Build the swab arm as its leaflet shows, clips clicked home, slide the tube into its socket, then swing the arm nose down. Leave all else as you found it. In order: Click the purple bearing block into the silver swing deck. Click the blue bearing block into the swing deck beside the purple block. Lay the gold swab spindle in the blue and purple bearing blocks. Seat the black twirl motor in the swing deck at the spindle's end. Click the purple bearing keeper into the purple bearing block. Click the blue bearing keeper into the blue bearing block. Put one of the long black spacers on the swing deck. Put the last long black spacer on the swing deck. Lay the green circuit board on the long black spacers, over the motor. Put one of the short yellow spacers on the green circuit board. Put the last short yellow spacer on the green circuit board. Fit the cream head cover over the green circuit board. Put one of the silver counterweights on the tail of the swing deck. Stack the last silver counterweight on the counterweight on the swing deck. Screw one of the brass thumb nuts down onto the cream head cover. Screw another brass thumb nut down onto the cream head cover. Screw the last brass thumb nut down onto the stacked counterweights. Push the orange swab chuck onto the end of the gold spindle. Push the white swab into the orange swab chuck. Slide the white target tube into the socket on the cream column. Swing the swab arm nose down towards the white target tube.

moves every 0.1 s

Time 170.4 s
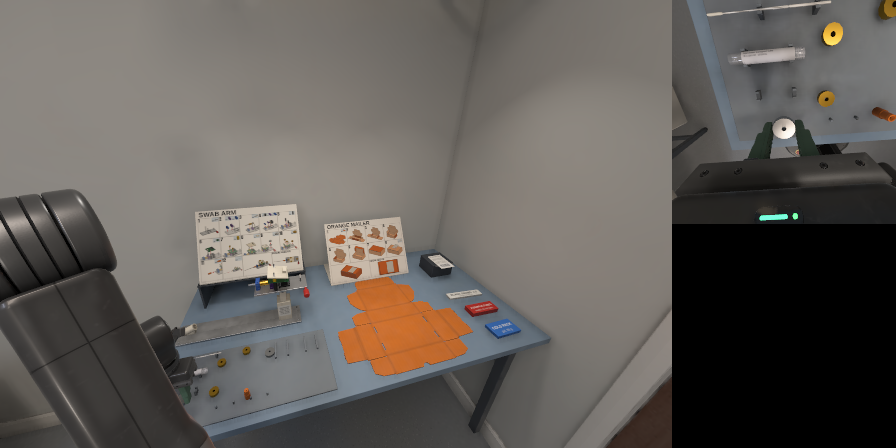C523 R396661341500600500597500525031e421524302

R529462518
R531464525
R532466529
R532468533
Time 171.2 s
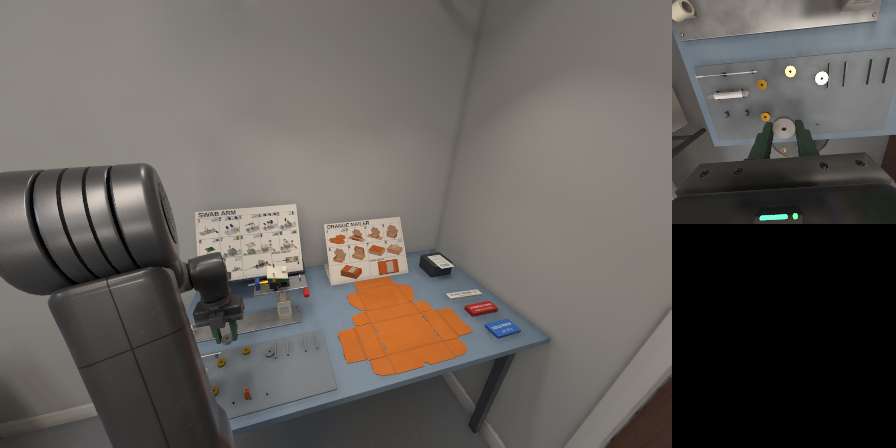C523 R423633367499600500597501525031e445517298

R532474538
R532476539
R532478540
R532479540
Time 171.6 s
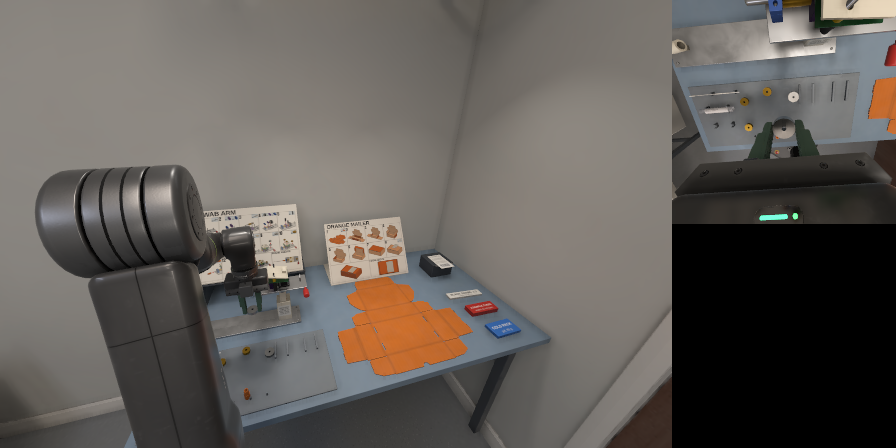C523 R437623384500600500597500525031e449518304

R532480540
R531481541
R531483543
R531487544
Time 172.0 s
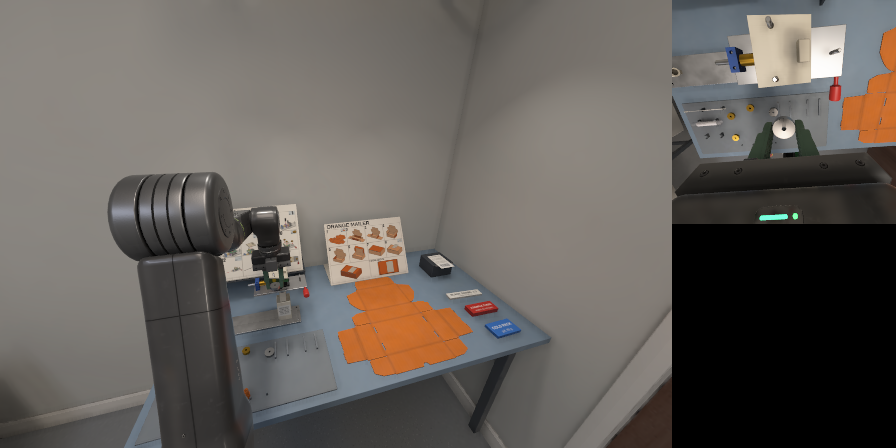C523 R450616402500600500597500525031e451521315

R530490544
R528496544
R525502543
R518510537
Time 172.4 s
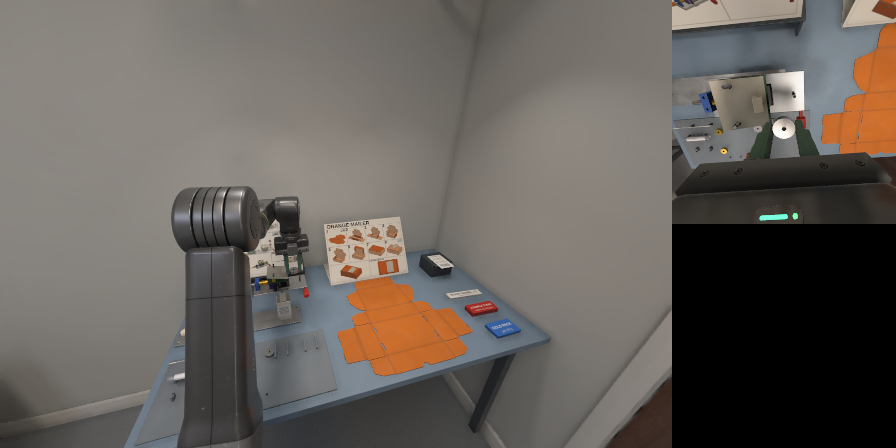C523 R461615421500600499597500525031e454529330

R512514529
R505515518
R501513510
R500507503
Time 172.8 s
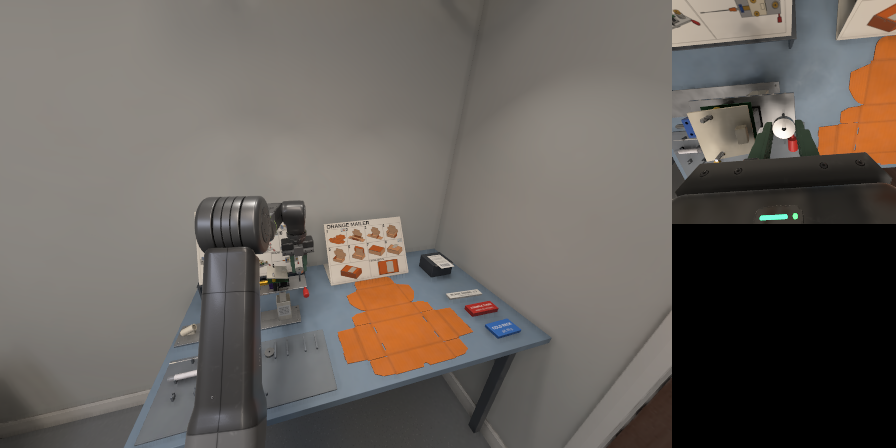C523 R464622428500600500597500525031e455536340

R500502500
hold
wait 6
R499499497
hold
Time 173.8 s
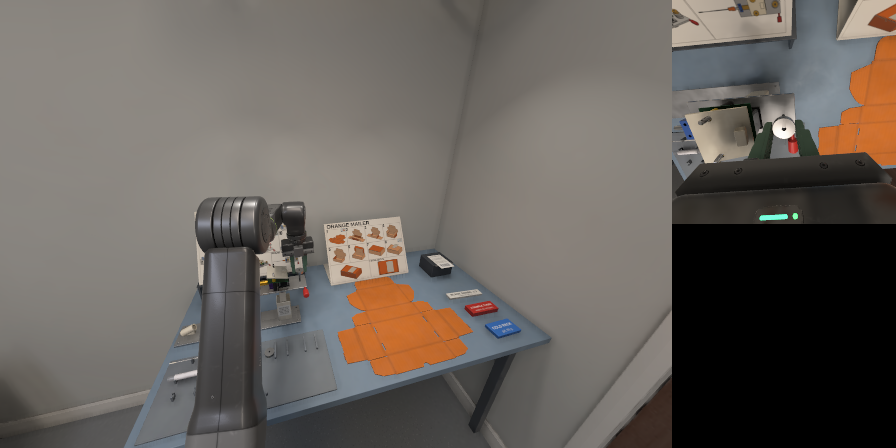C523 R463622428500600500597500525031e455536340

R499498498
hold
hold
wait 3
R500502498
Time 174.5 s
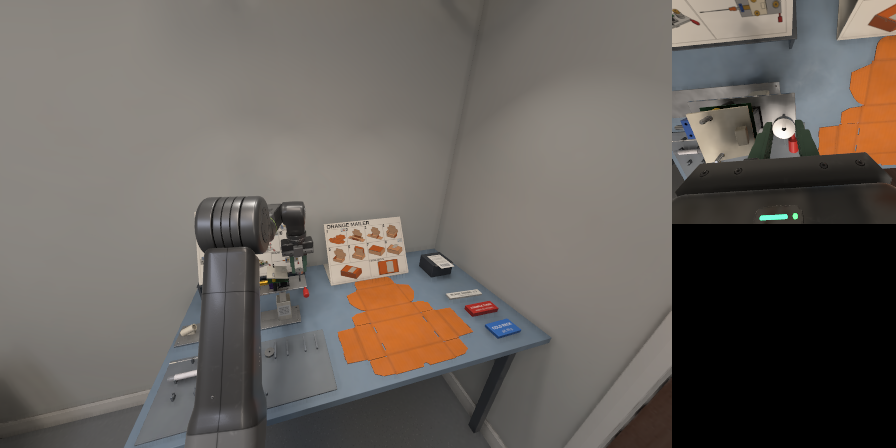C523 R463622428500600500597500525031e455536340

R500505498
R500506498
R500505498
R500505498
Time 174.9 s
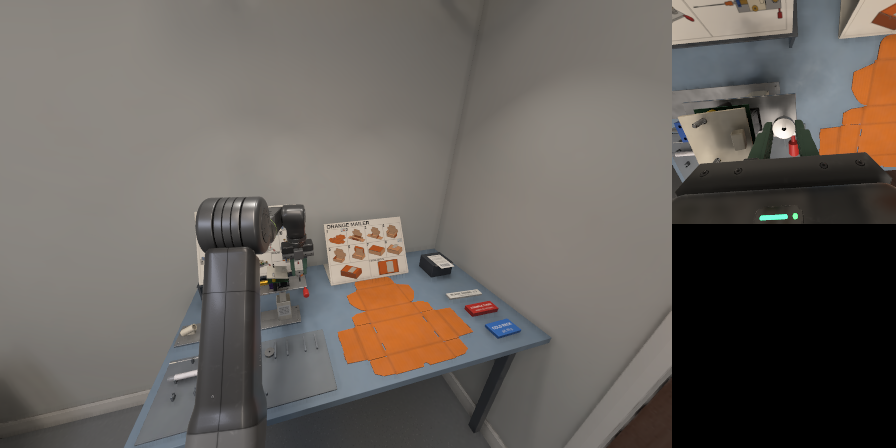C523 R463625428500600500597500525031e455536340

R500504498
R500502499
hold
hold
hold
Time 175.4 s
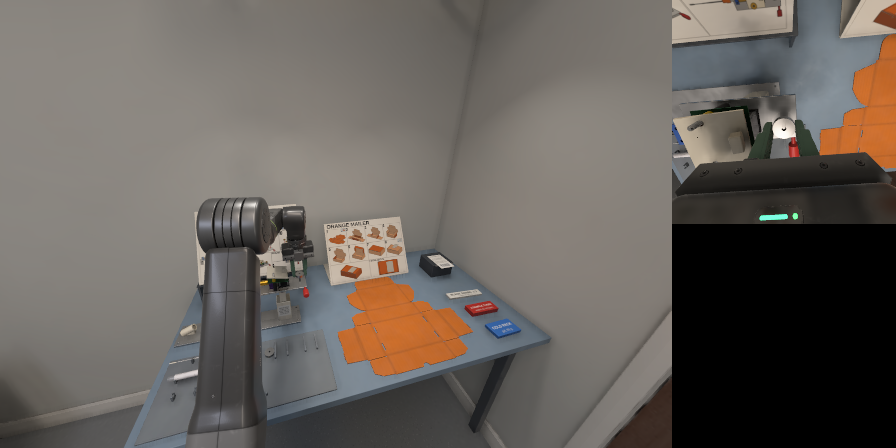C523 R463626428500600500597500525031e455536341

R500504498
R500509498
R500512499
R500511499
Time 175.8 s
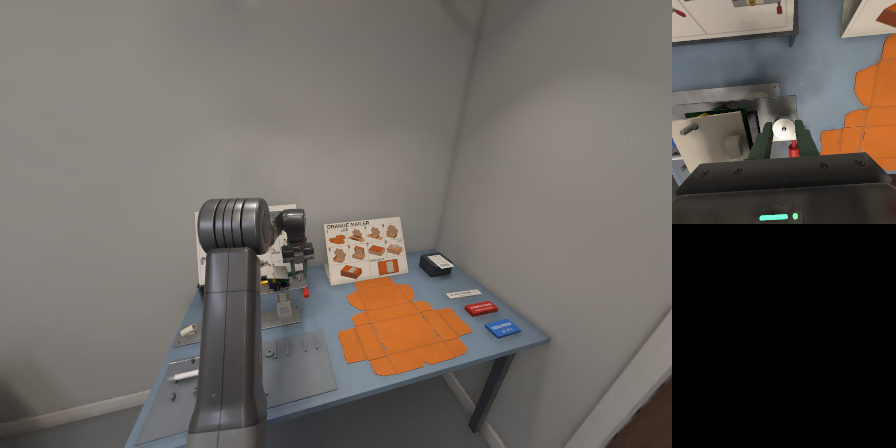C523 R463628428500600500597500525031e455537342

R500513499
R500513498
hold
R500499498
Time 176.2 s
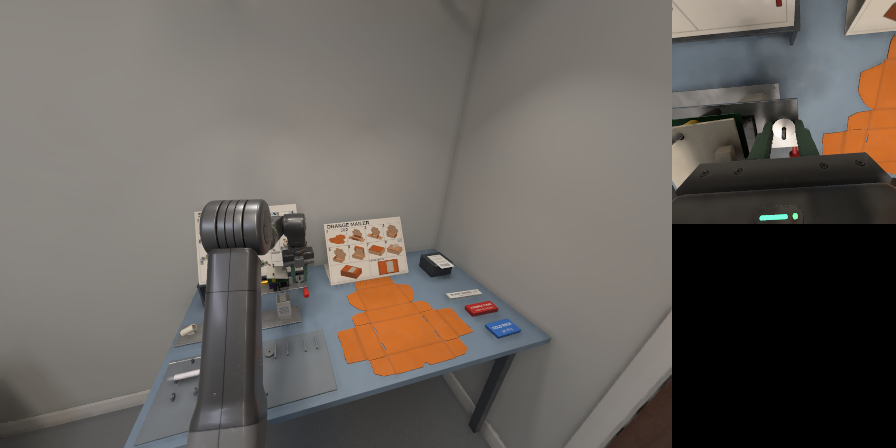C523 R463633428500600500597500525031e455538342

hold
hold
R500499498500500500515
hold
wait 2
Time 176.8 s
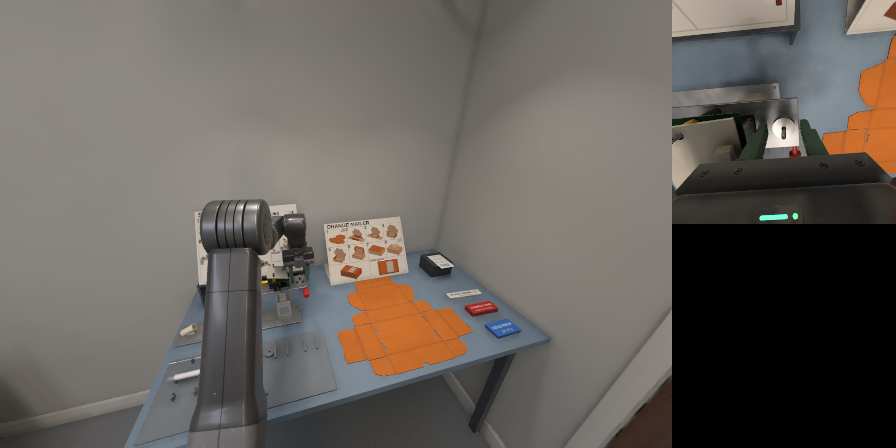C523 R463633428500600500597500525046e455538343

R500495499
R500488499
R500478498
R500470497
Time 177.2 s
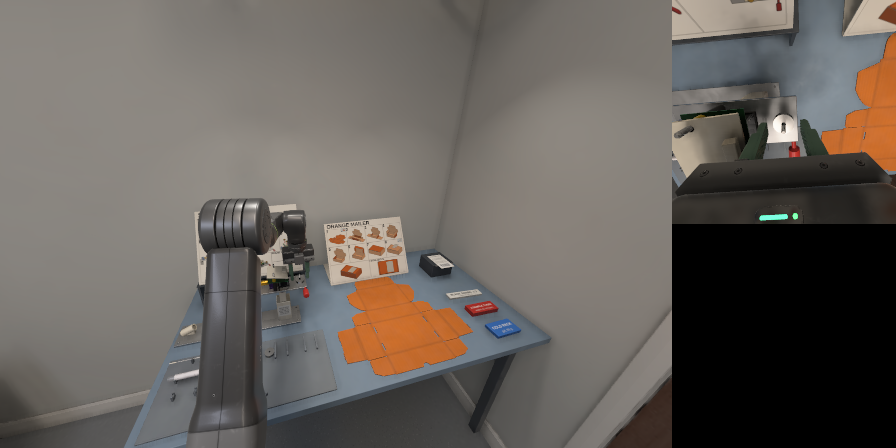C523 R464628427500600500597500525046e455537341

R500465490500494500500
R499461479500484500500
R496469466500476500500
R492486456500473500500
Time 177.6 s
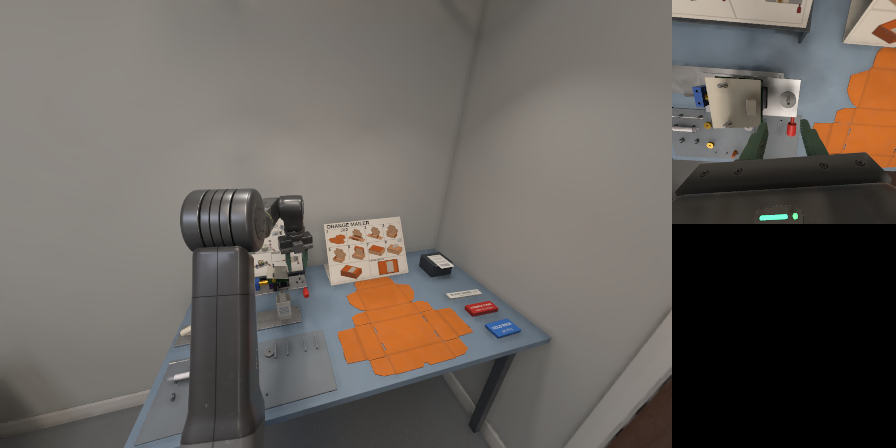C523 R463614420500600500590500544046e455529331

R488505453500472500500
R485520456500472500500
R484529460500472500500
R484534463500472500500
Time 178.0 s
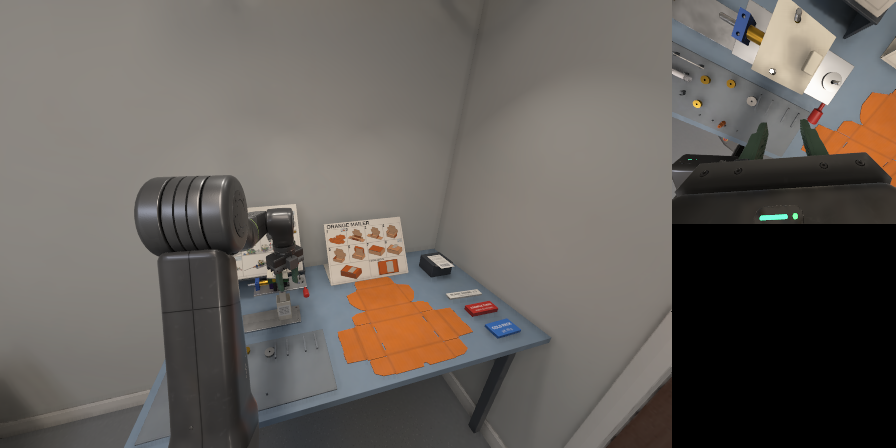C523 R457621402500600500564500577046e454522318

R485537466500472500500
R485540469500472500500
R485542472500472500500
R485543474500472500500
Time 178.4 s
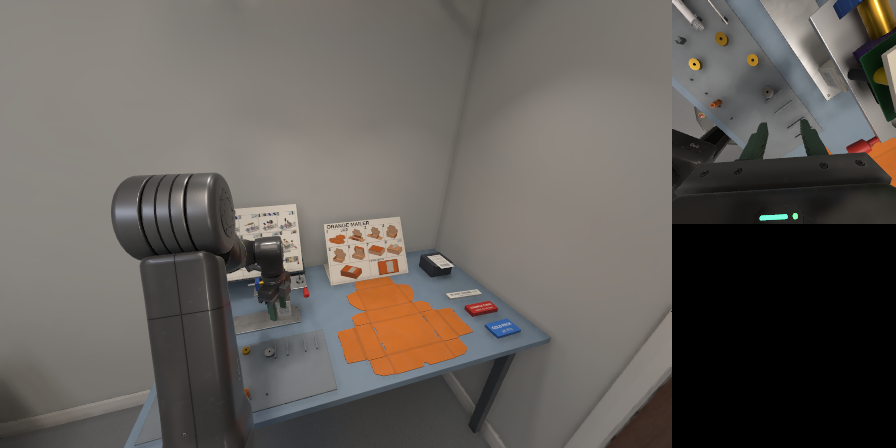C523 R451638389500600500527500596046e451522316

R485543478500472500500
R485543482500473500500
R486540488500476500500
R489534494500481500500
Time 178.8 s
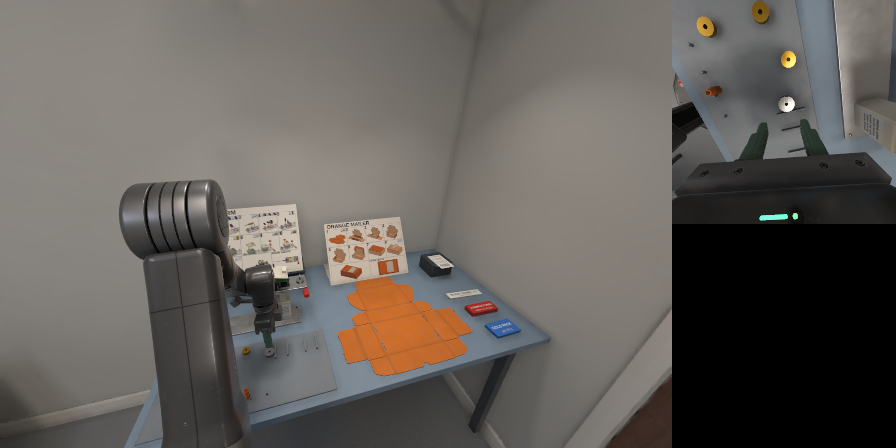C523 R444656381500600500488500599046e446526323

R492526500500487500500
R494517504500493500500
R496509505
hold
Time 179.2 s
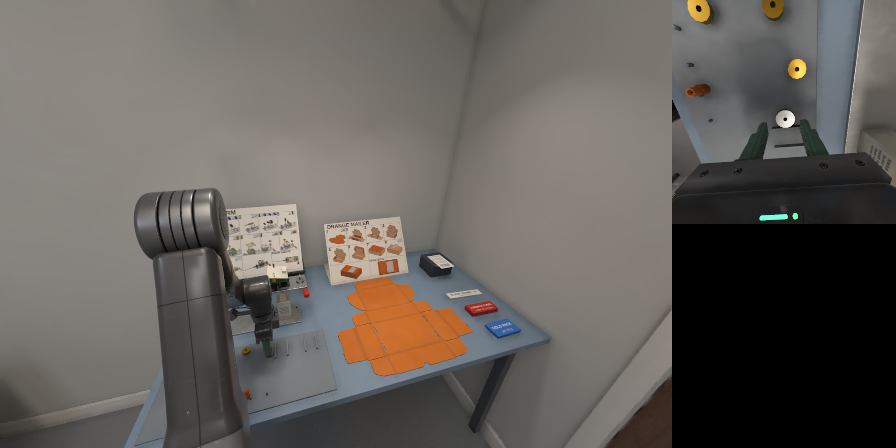C523 R442665382500600500475500597046e442530329

hold
hold
hold
hold
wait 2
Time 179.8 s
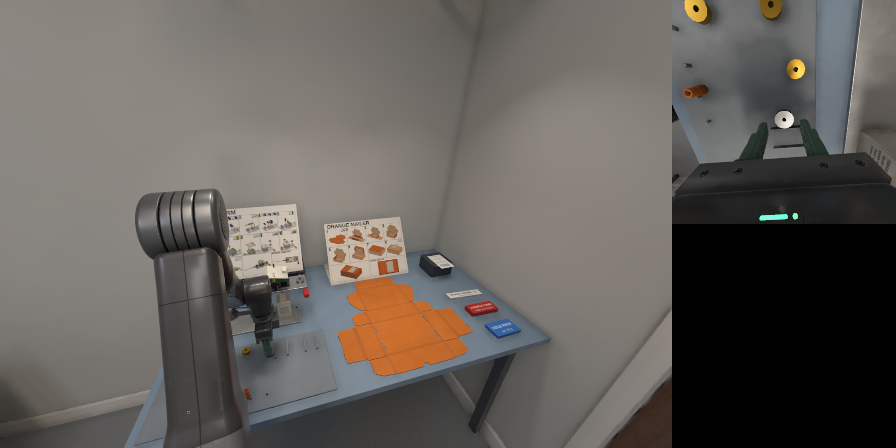C523 R442665383500600500476500597046e442530330

R500506499
R500512499500499500500
R500514499
R500513499
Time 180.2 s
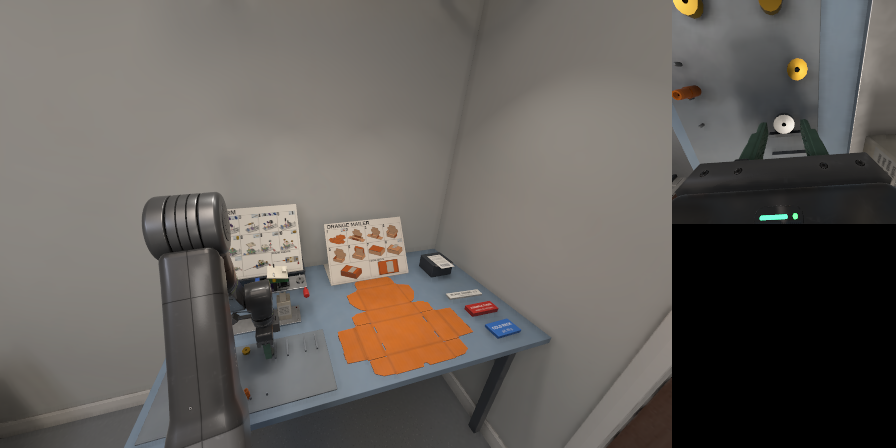C523 R442670383500600500475500597046e441532333

R501510499
R501507499
hold
hold
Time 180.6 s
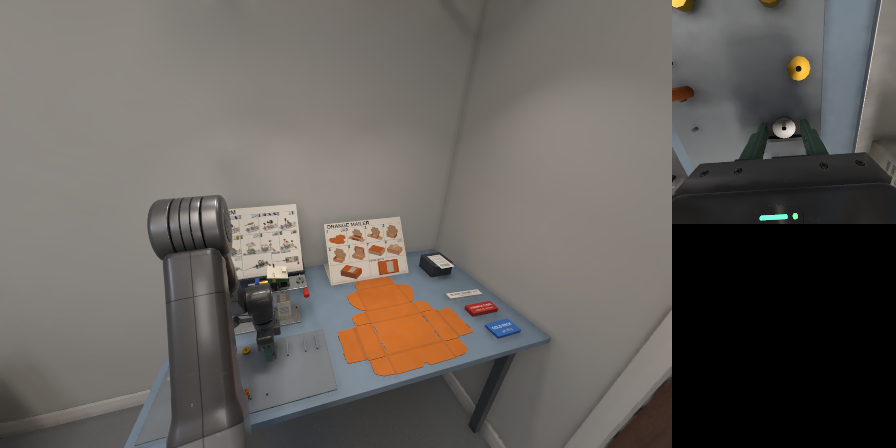C523 R442672383500600500475500597046e440534335

hold
R500500499500500500460
R500500499500500500460
R500499499500500500460
hold
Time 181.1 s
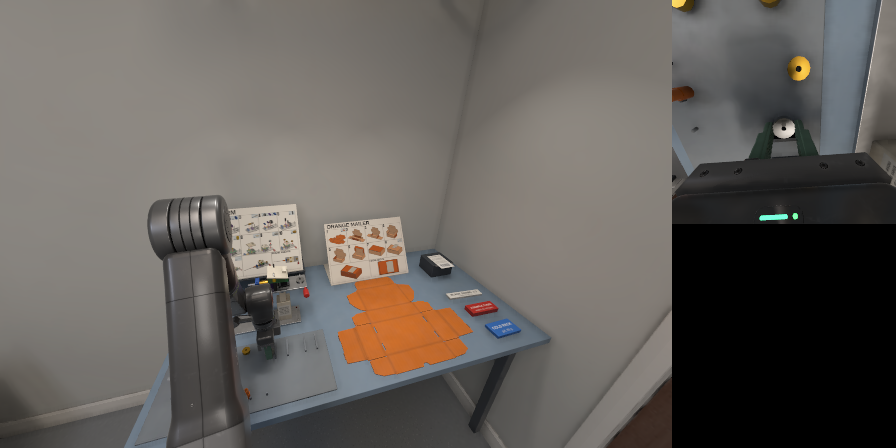C523 R442672383500600500475500597029e440534335

R500499499500500500471
hold
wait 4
R500492499
R500483498
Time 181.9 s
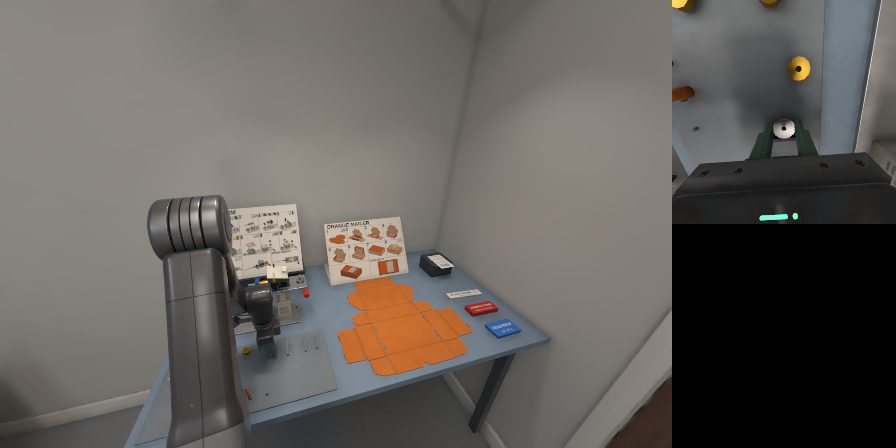C523 R442672383500600499475501597029e441534334

R503473495501501500500
R507465493500502500500
R511457498500504500500
R514452505500505500500
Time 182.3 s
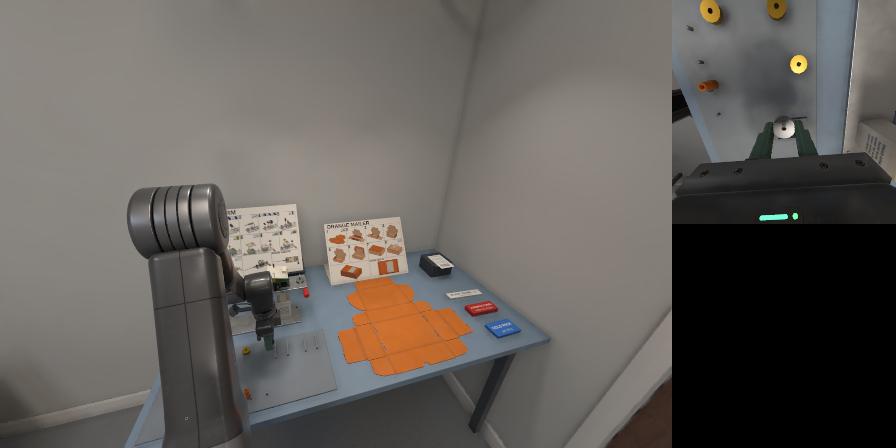C523 R444657382500600500478500598029e445526324

R516451513500505500500
R516451519500505500500
R516453525500505500500
R516456528500505500500
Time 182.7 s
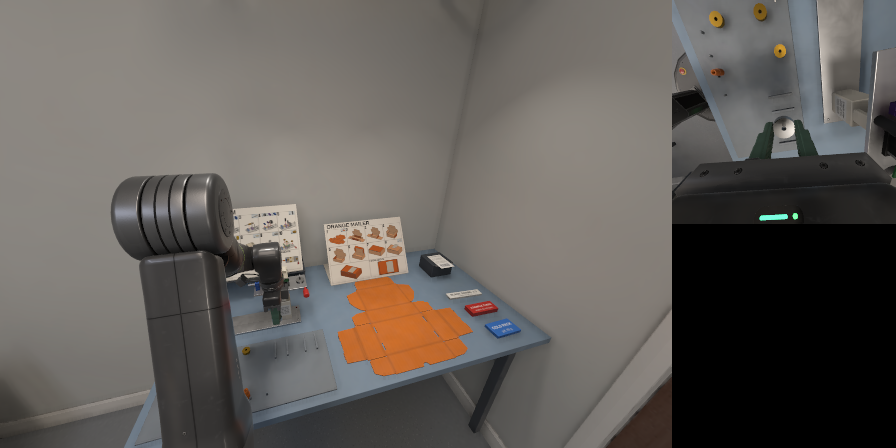C523 R451637389500600500485500599029e451522316

R516458531500505500500
R517461533500505500500
R517465537500505500500
R516469541500505500500
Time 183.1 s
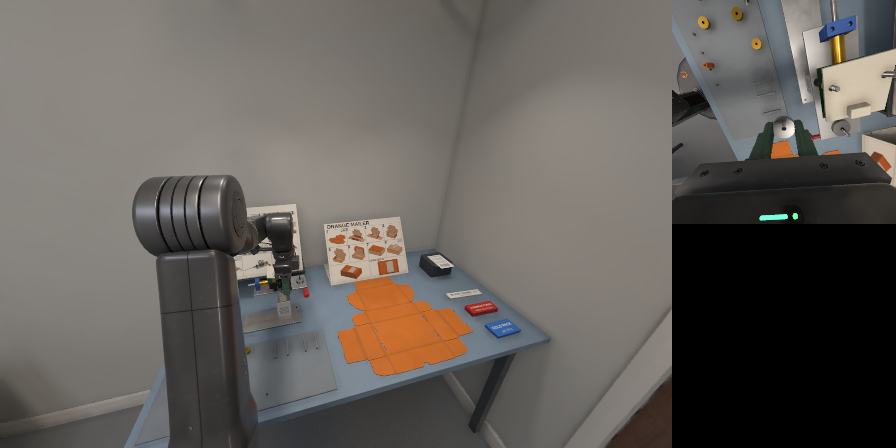C523 R458620404499600500493500600029e454523320

R514479545500505499500
R512490545500504499500
R508505538501504500500
R503515529501503500500
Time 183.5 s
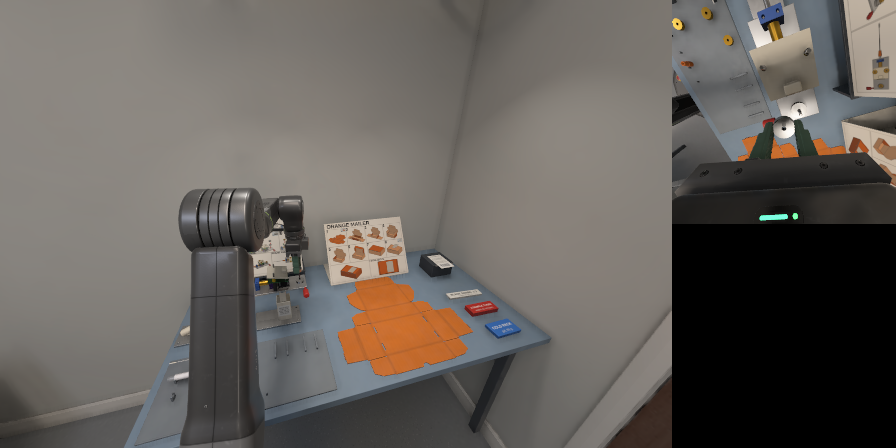C523 R463616422500600499499501600029e455531333

R500517517501502500500
R499514509
R500507503
R500503500
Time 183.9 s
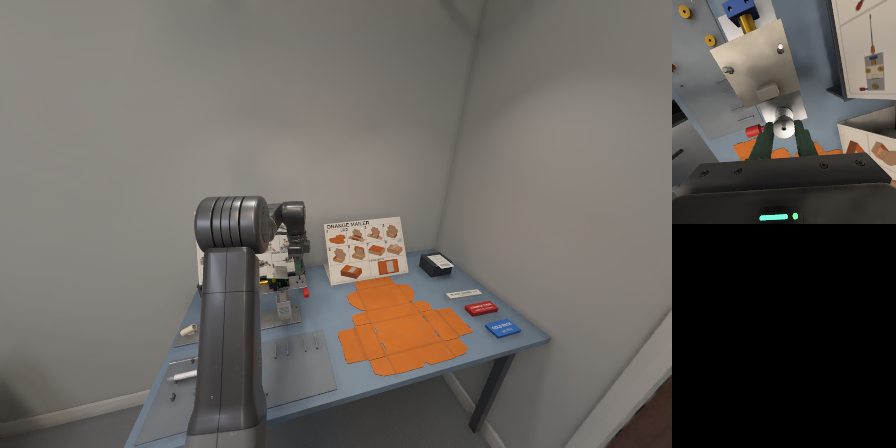C523 R464622428500600500501500600029e455535339

hold
hold
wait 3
R500501499
R500504499
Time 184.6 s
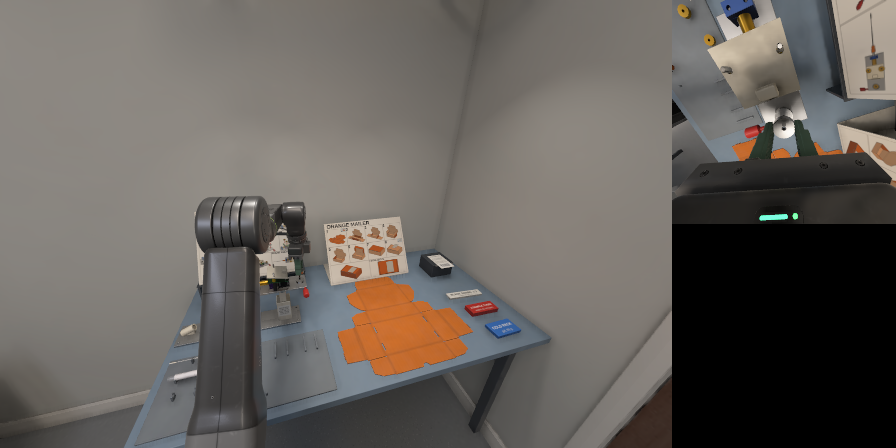C523 R464622428500600500501500600029e455536340

R500506498
R500505498
R500505498
R500504499
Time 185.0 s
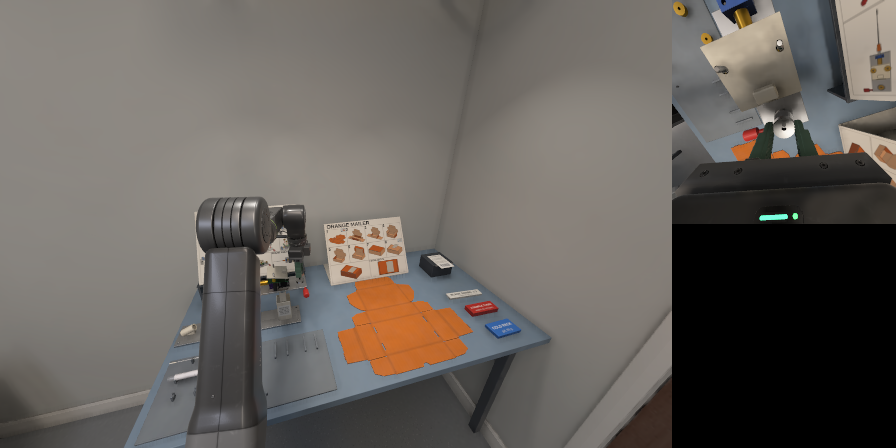C523 R464625428500600500501500600029e455536340

R500502499
hold
hold
R499503498
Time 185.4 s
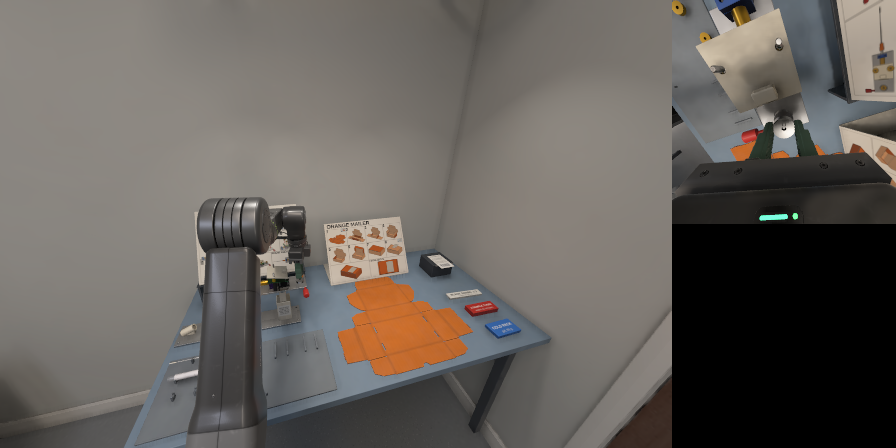C523 R464626428500600500501500600029e455536341

R499506498
R500507499
R500506499
R500505499
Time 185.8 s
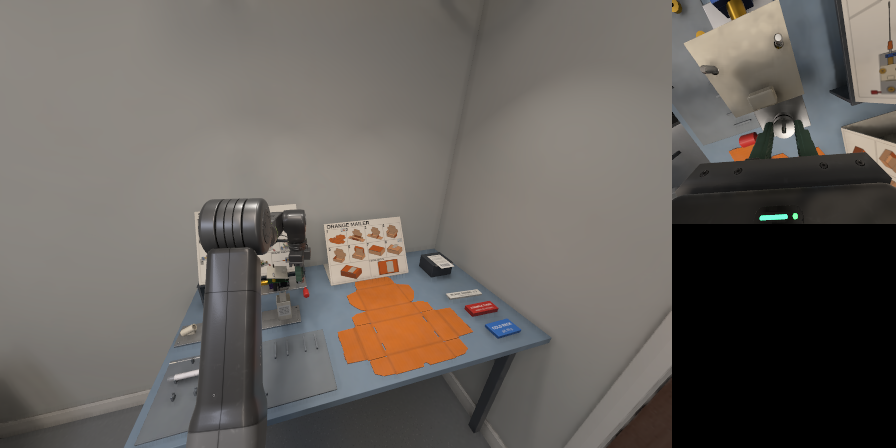C523 R463629428500600500501500600029e455537342

R500503499
R500501498
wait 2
R500499499500500500513
hold
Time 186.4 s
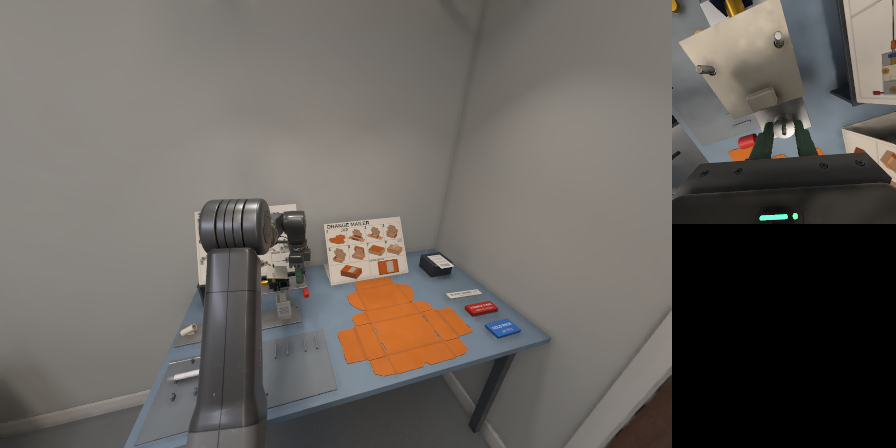C523 R464630428500600500501500600029e455537342

hold
hold
hold
hold
R500498498
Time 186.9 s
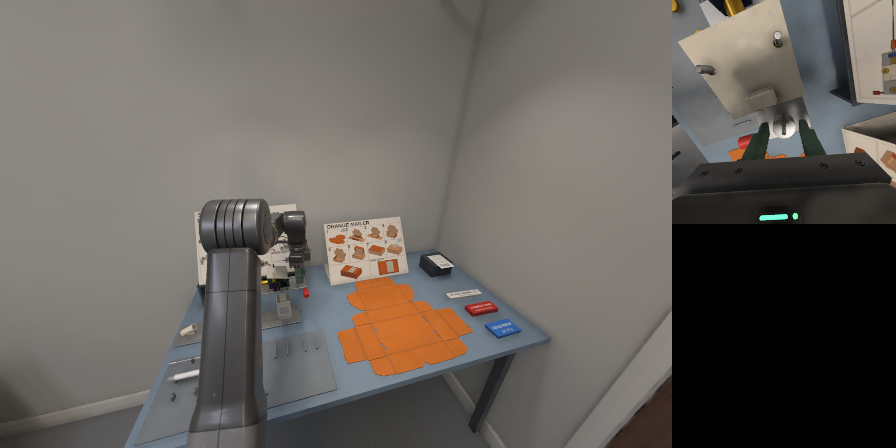C523 R464630428500600500501500600042e455537342

R500492498
R500483497
R500473492500497500500
R499467485500494500500
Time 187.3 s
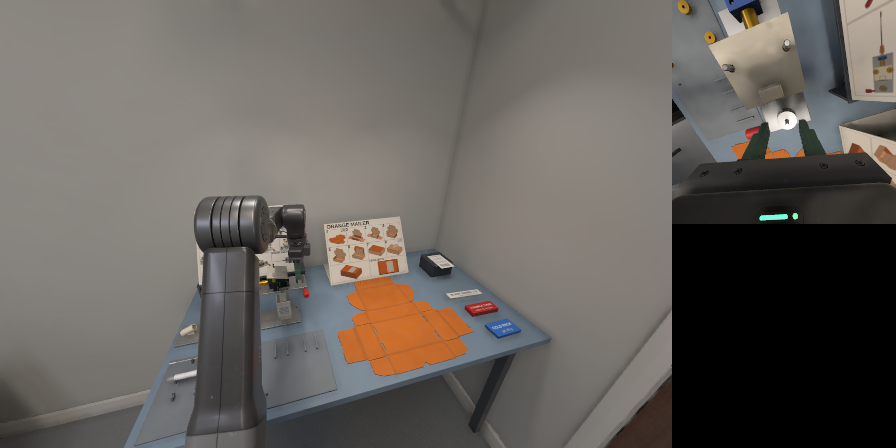C523 R464622426500600500498500600042e455535339

R493465475500491500500
R486468466500489500500
R479483458500487500500
R473500456500487500500
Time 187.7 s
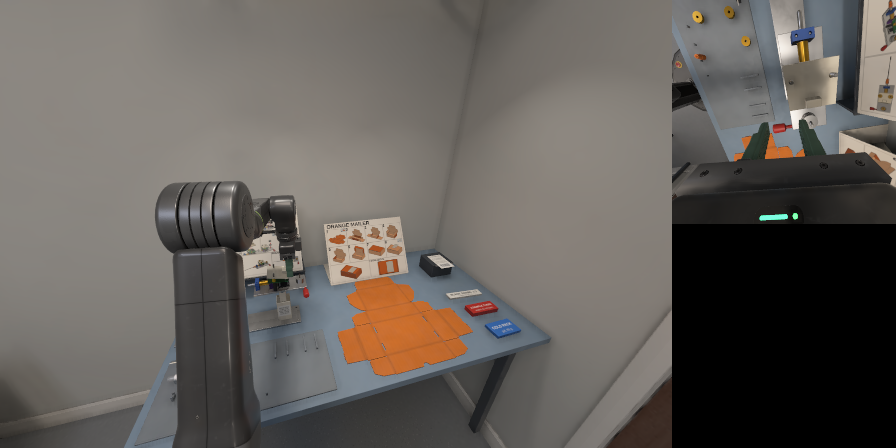C523 R457613411500600500481500598042e454526325

R470515458500487500500
R470523461500487500500
R471529464499487500500
R471533467499487500500
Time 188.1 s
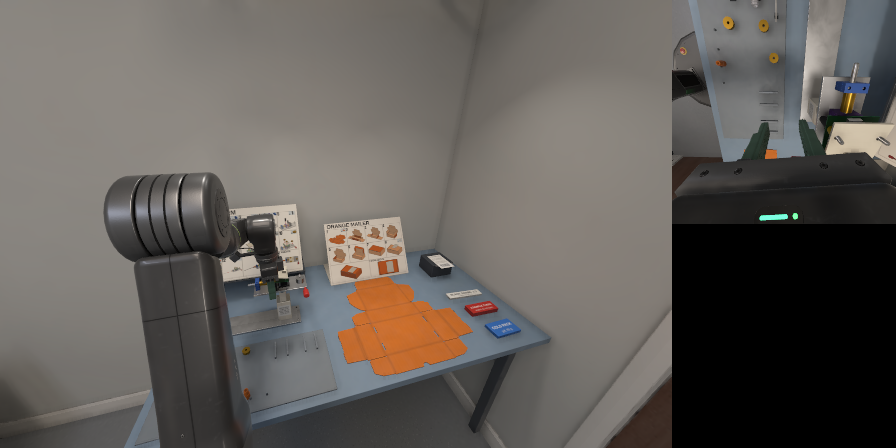C523 R444623396500600500463500593042e450521315

R472537471500487500500
R473539474500487501500
R473541477500487501500
R474543479500487500500
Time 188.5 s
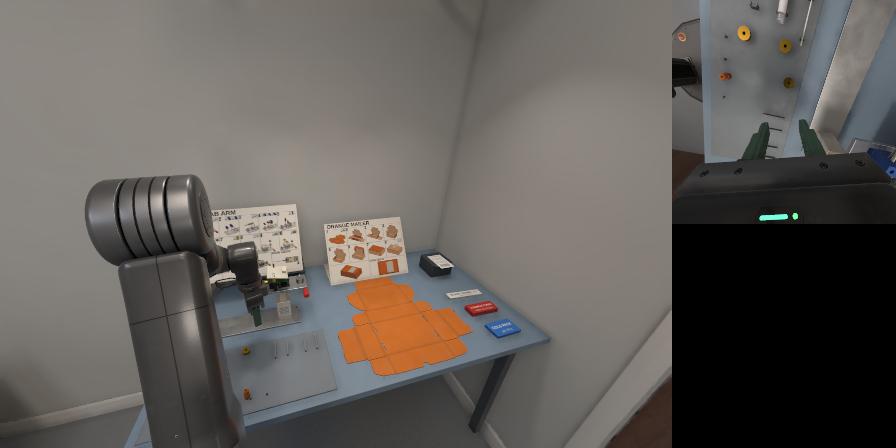C523 R432641386500600500445500584042e445522315

R476544483500488500500
R478543488500488500500
R482539495500490501500
R486532500500492501500
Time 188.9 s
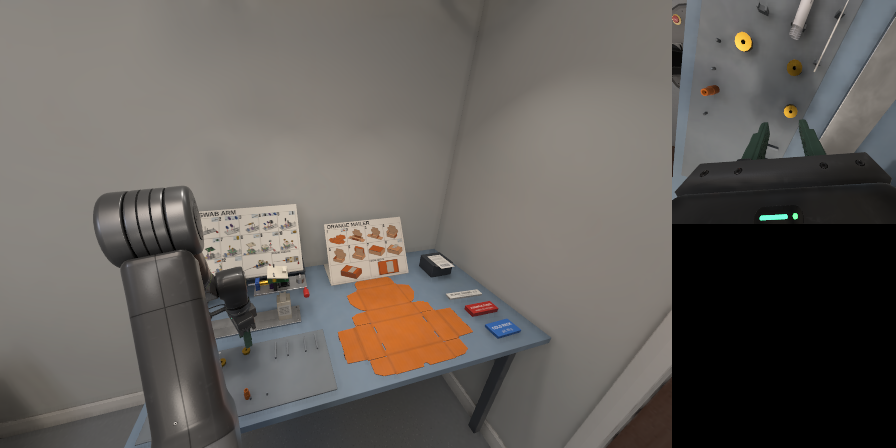C523 R424659382500600499433500574042e436528323

R492523503501495500500
R495515504
R498507503500499500500
R499502501
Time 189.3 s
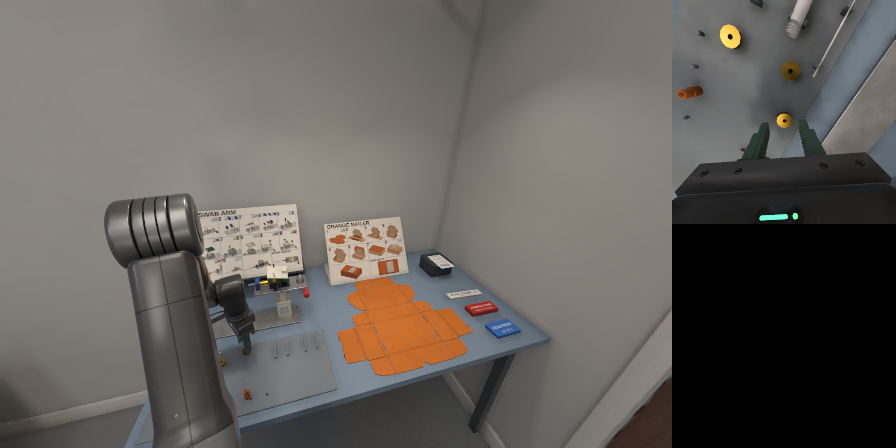C523 R422665383500600500430501571042e432532328

hold
hold
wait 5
R501500500
hold
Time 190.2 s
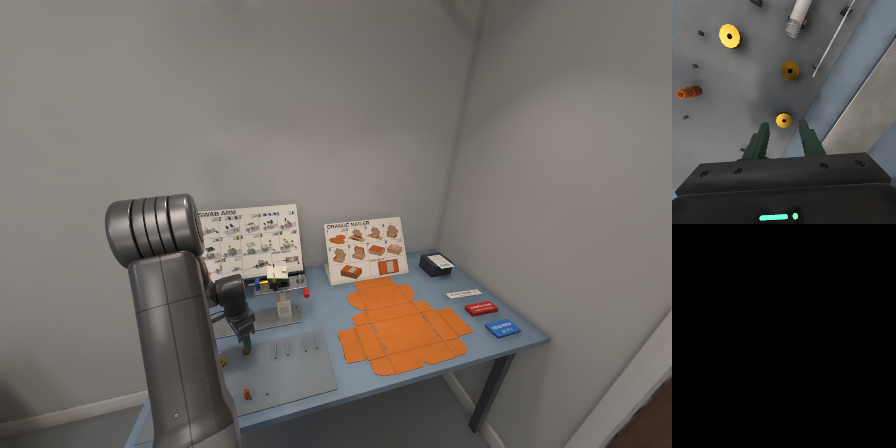C523 R422665384500600500430500571042e432532328

R501499499
hold
hold
hold
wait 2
